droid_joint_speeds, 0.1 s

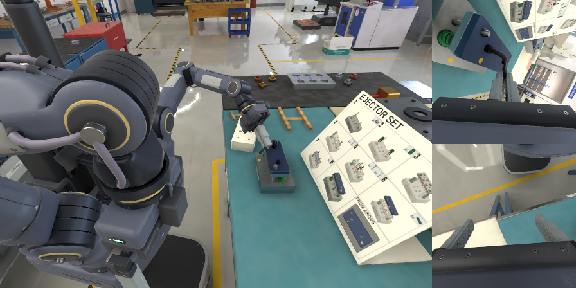R joints -18 -10 -1 103 -19 93 17, 302 -241 281, 0 0 -100, 0 100 0, 110. L joints 89 63 99 121 -51 39 -113, 444 214 133, 53 -69 -49, 43 -28 86, 5. Torso joints 480. Base. Camera 424 -384 589, -19 76 -62, 97 22 -2

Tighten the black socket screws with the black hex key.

[0.00, 0.00, 0.00, 0.00, 0.00, 0.00, 0.00, 0.00, 0.01, -0.16, -0.01, 0.06, -0.05, -0.15, 0.21, 1.00, 0.000, 0.000, 0.000, 0.00]
